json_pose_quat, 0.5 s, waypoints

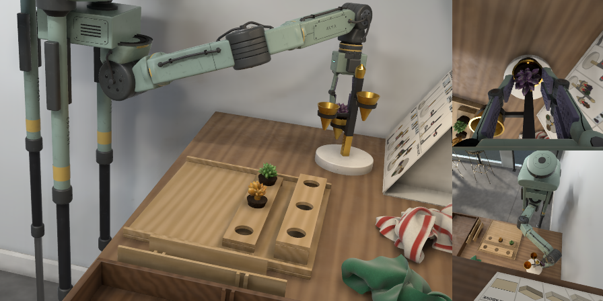R 802 180 148, 3 -10 -99, 93 36 -1, 46. Base. Camera 771 -1388 619, -17 91 -39, 97 22 9
{"arm": {"position": [0.802, 0.180, 0.148], "rotation": [0.041, 0.563, 0.825, -0.033], "gripper": 0.046}, "base": [0.000, 0.000, 0.000]}

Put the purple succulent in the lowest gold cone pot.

{"arm": {"position": [0.802, 0.180, 0.143], "gripper": 0.043}}
